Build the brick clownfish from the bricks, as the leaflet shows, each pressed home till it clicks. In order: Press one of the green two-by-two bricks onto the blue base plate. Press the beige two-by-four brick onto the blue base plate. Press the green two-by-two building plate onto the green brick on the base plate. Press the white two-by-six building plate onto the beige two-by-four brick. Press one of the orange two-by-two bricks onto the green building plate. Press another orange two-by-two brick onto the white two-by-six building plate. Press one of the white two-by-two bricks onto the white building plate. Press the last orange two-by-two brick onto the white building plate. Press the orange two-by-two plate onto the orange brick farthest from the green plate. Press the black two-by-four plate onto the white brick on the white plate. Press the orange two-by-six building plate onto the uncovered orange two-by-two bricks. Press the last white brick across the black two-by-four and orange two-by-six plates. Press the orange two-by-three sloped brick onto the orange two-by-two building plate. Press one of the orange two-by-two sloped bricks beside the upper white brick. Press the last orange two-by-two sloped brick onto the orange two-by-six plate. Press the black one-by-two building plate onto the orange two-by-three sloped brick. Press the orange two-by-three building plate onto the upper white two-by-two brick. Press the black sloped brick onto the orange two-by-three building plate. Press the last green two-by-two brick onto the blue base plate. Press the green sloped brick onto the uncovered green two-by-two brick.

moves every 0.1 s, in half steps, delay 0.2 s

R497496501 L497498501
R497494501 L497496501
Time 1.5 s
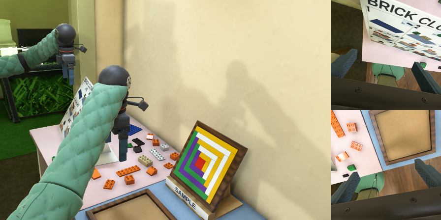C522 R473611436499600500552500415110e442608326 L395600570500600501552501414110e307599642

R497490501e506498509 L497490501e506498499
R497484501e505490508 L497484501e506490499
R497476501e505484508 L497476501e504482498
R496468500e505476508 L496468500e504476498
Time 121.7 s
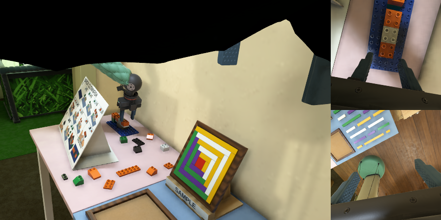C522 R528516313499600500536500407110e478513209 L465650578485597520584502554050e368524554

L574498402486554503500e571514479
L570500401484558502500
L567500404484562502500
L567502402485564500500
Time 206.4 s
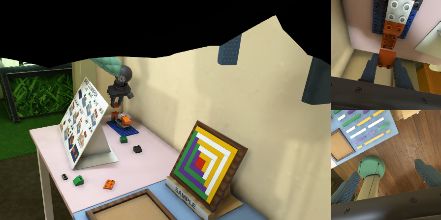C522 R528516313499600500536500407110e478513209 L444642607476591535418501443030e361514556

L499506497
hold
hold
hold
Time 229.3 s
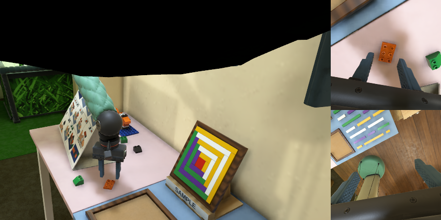C522 R529516312499600500536500407110e478513209 L463658468501600499401501511048e390534545

L494530500
L496522500
hold
hold
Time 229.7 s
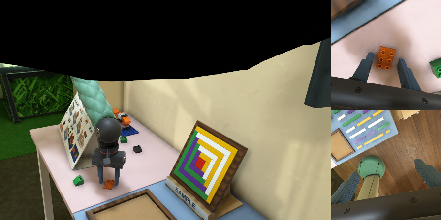C522 R529516312499600500536500407110e478513209 L462665468501600499401501511048e391538543

L497498501501500498460
L497498501500500500460
L497498501500500500460
L498498499500500500490
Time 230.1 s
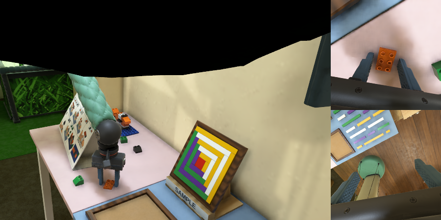C522 R529516312499600500536500407110e478513209 L462666468501600499401501511047e391539543

L498500499500500500490
L497498501500500500490
hold
hold
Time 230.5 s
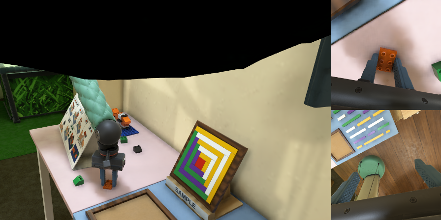C522 R529516312499600500536500407110e478513209 L462666468501600499401501511031e392539543

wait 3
L497484501
L497466501
L503434508500498500500e497466512
L511412515500494500500e496452516
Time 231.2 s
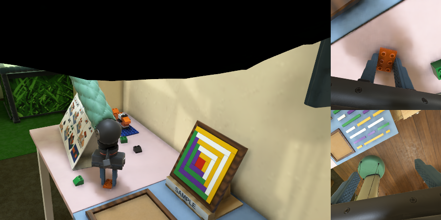C522 R529516312499600500536500407110e478513209 L462665468501600499401501511031e391538543

L530410532500492500500e496450516
L548430547500490500500e503460510
L562452570500486500500e507472505
L562474587500484500500e503482503
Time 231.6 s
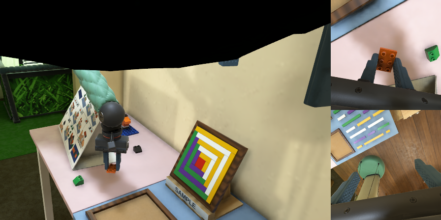C522 R528516312499600500536500407110e478513209 L466649472501600500400501507031e388530547

L545486607500482500500e486488507
L522486617500482500500e471486512
L501488621501480498500e462486515
L491488619501480498500e457486515
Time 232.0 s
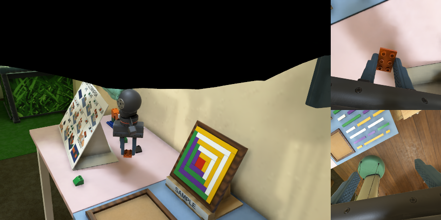C522 R529516312499600500537500407110e478513209 L477644491501600500400501495031e387524549

L482488615500478500500e458488513
L477486616500476500500e456490513
L473490610500478500500e459488511
L470492611500478500500
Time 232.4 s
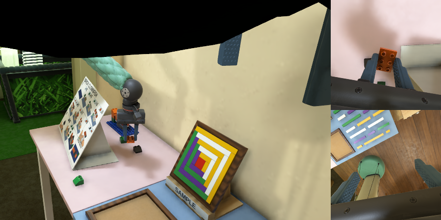C522 R528516312499600500536500407110e478512209 L476642512501600500402501482031e376520553

L466492611500478500500
L463490608502478501500
L463492608503478499500e470494505
L465492609501478498500e477494504
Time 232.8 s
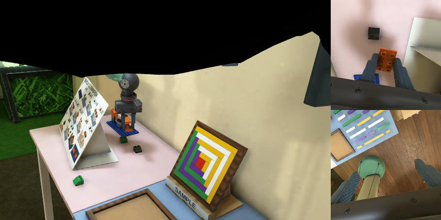C522 R529516313499600500536500407110e478513209 L469640538501600499406501465031e364518555

L468490608500480500500e484498502
L467492608500482500500e487500501
L468492608502484501500e491502501
L467494610502486501500e494504500
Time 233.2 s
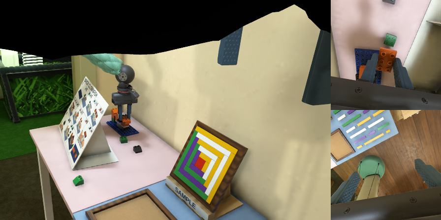C522 R528516313499600500536500407110e478512209 L462639560501600500413501451031e356516557

L468498601500488500500e503508499
L469504599501490498500e512510498
L476512581
L487520555502496501500
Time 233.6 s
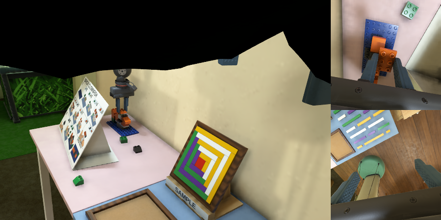C522 R529516313499600500536500407110e478513209 L456639582501600500418501443031e352516557

L493524527502498501500
L499518508
L501508498
hold
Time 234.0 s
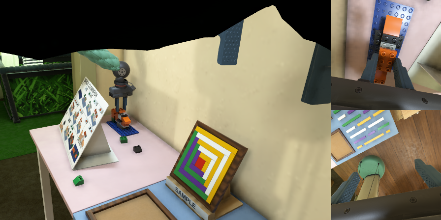C522 R528516313499600500536500407110e478512209 L453644593501600500419501441031e354518556

hold
hold
hold
hold
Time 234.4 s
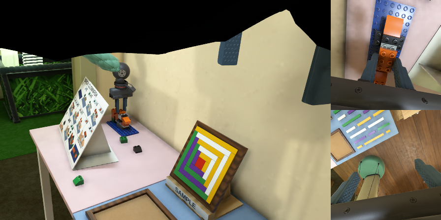C522 R528516313499600500536500407110e478512209 L454645593501600500419501441031e354519556

L500496496
hold
L500494496
hold
hold
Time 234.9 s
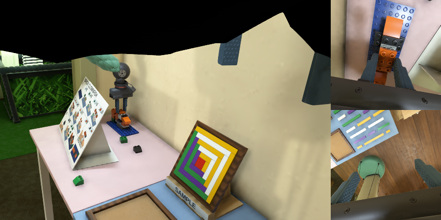C522 R529516313499600500536500407110e478512209 L454645592501600500419501441031e354519556

hold
L501500496
L505502493
L505502493
L502500494
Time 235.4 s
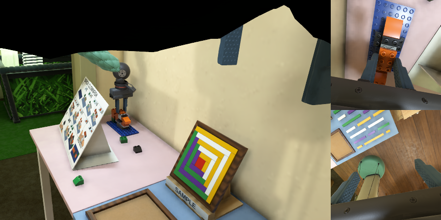C522 R528516313499600500536500407110e478512209 L454645592501600500419501441031e354519556

L500502496
L500502496
hold
hold
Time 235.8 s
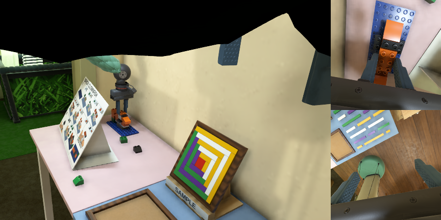C522 R528516313499600500536500407110e478512209 L455646591501600500419501441031e355520556

hold
L499496497
L496494499
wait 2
L499498497
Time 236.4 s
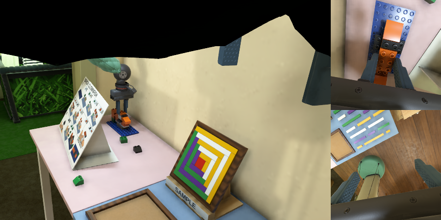C522 R529516313499600500536500407110e478512209 L455646591501600500419501441031e355520556

L499502497
hold
hold
L499502497500500500500
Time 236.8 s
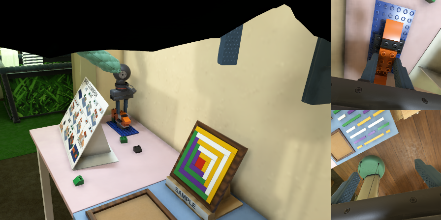C522 R528516313499600500536500407110e478512209 L455646591501600500419501441031e355520556

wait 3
L499502497
L499508497
L499512497
L499516497
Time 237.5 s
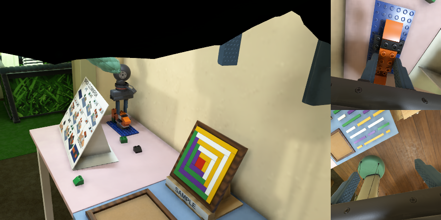C522 R528516313499600500536500407110e478512209 L455646591501600500419501441031e356520556

L499518497
L499514497
hold
L499506497
L497500497
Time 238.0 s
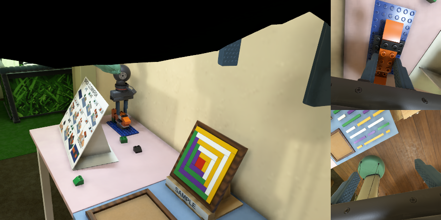C522 R528516312499600500536500407110e478513210 L455647591501600500419501441031e356521556

L497498497
hold
hold
hold
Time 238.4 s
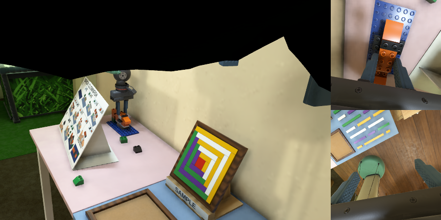C522 R529516313499600500536500407110e478513210 L455647591501600500419501441031e356521556

L497498497500500500515
L498498499500500500514
L498498499
hold
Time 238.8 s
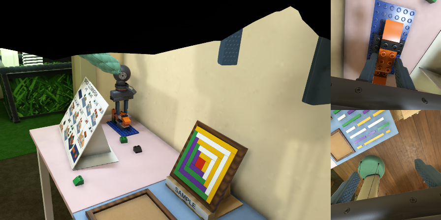C522 R528516313499600500536500407110e478512209 L455647591501600501419501441044e356520556

L497494497500500500503
L499480497
L500466494
L509458473e506484502
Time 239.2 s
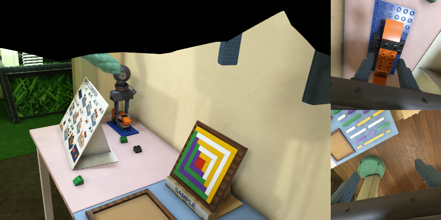C522 R528516313499600500536500407110e478512209 L455647591501600500419501441045e356520556

L522458446500502500500e514484502
L537474420500504500500e529494499
L547492400500506500500e541504495
L548510392500506500500e552514493
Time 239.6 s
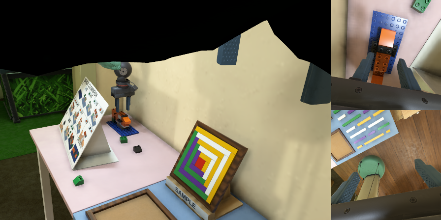C522 R528515313499600500536500407110e478513209 L458640584501600500419501442048e354517557

L549516388500508500500e558518491
L546524391500508500500e561524488
L547530388498508499500e569526485
L546534391498508499500e577532481
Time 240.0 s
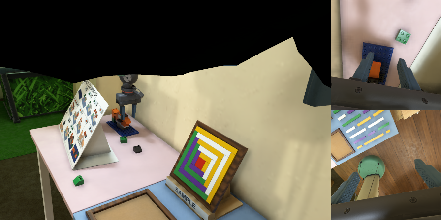C522 R529516313499600500536500407110e478513209 L468642563501600501416501446048e360517556

L543536399500506500500e575534479
L540540406500504500500e576534477
L532540425500504500500
L522534451
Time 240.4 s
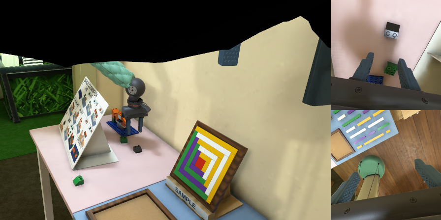C522 R529516313499600500536500407110e478512209 L478650541501600500413501450048e372522553

L510524476
L502512490
hold
L497498501
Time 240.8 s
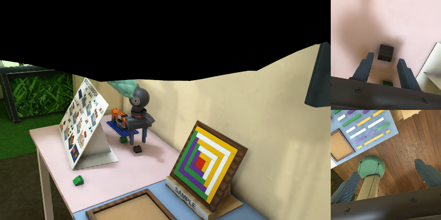C522 R529516312499600500537500407110e478513209 L482657532501600500413501451048e381527550

hold
hold
hold
hold
